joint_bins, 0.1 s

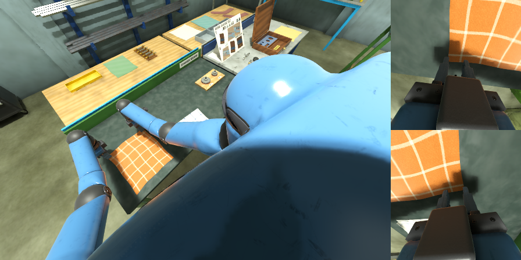R joints -8 40 51 0 -91 -81, 654 -131 51, 0 0 -100, 100 -1 0, 34. L joints -10 40 51 0 -91 -80, 650 115 48, 0 0 -100, -100 0 0, 34. Torso joints 755. Base. Camera 76 -50 804, 34 -37 -87, -74 -67 0

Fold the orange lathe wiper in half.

128 129 121 128 134 128 93 128 129 121 128 134 128 91 128 128 128 128
